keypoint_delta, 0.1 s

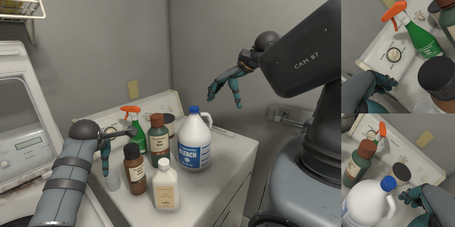R 187 207 549, 0 100 0, -71 0 71, 96, tips 15 -12 123, 21 106 124, 4 106 125, -13 107 122, -28 104 102. L -235 351 425, -12 99 12, 29 15 -95, 96, tips 15 12 123, 21 -106 124, 4 -106 125, -13 -107 122, -28 -104 102. Camera 1430, -2 41 91, 100 4 0

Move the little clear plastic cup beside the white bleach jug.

R500500500 L490530521482503507509495512
